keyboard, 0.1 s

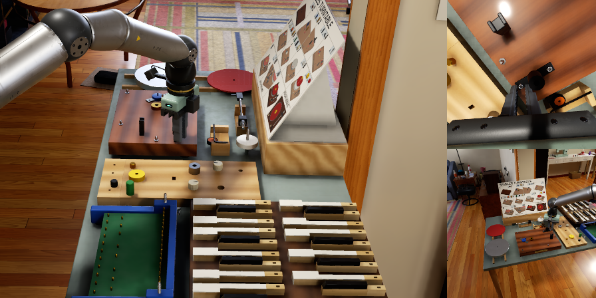R -69 846 1477, 1 100 -1, 44 0 90, 13. Base. Camera 1673, 2 51 86, 100 -5 0

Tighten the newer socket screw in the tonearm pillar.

> a1 s1 e12 x13
